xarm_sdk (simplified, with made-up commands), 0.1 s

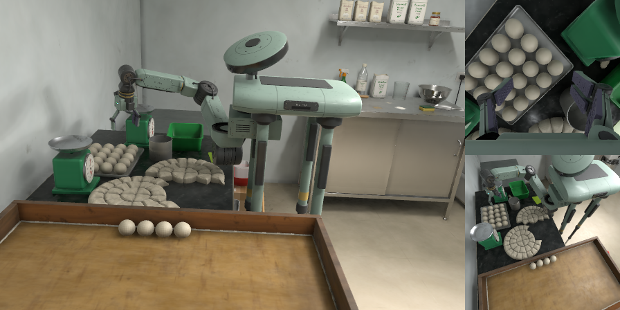R 698 -211 155, 13 -17 -98, -70 -71 3, 102. Base. Camera 216 1521 717, -1 -93 -36, -100 -1 6
arm.set_servo_cartesian([697.7, -211.0, 154.6, 178.2, -12.4, -44.2])
arm.set_gripper_position(720)
base.move(0.0, 0.0, 0.0)

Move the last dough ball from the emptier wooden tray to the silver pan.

arm.set_servo_cartesian([715.4, -174.8, 181.8, 179.4, -21.4, -44.5])
arm.set_gripper_position(849)
